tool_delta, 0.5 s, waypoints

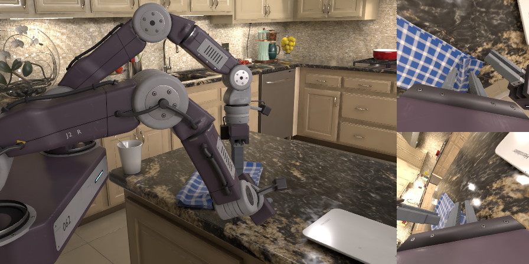R 156 439 873, 37 41 83, 52 65 -55, 14. L 96 404 947, 0 100 -9, 3 -9 -100, 34. Camera 480, -1 28 96, 100 3 0

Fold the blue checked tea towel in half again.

R500500500 L497499538504501486496
